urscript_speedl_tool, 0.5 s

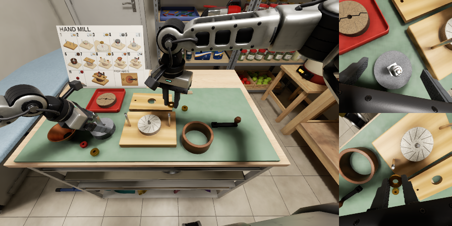R 6 322 325, 0 100 0, -93 0 37, 25. L -269 399 303, 31 88 37, 77 0 -64, 110. Base. Head -8 49. Camera 473, 0 76 65, 100 0 0

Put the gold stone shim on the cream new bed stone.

speedl(in_tool([0.089, 0.127, 0.085, 0.00, 0.00, 0.00]), a=5) # right
rq_move(215) # right
speedl(in_tool([0.000, 0.000, 0.000, 0.00, 0.00, 0.00]), a=5) # left
rq_move(1) # left
set_base([0.000, 0.000, 0.000])
set_head([0.00, 0.00])
